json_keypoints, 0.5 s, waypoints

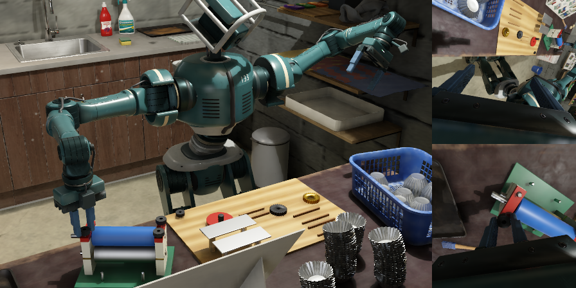R 443 -550 149, 0 0 -100, -28 96 0, 25. L 264 419 346, 10 -61 -79, -2 -79 61, 110. Base. Camera 1522 -715 851, -82 39 -42, 43 90 0
{"right": {"points": [442.5, -550.1, 268.7, 449.0, -572.2, 148.8, 436.5, -528.7, 148.6]}, "left": {"points": [252.0, 492.6, 440.3, 262.4, 368.0, 385.7, 265.2, 470.8, 306.2]}, "base": [0.0, 0.0, 0.000]}

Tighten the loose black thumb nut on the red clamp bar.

{"right": {"points": [442.8, -549.8, 269.6, 457.5, -576.3, 149.7, 429.1, -523.0, 149.6]}, "left": {"points": [253.4, 493.2, 440.6, 262.8, 368.6, 385.6, 266.4, 471.7, 306.4]}, "base": [0.1, 0.0, -0.001]}
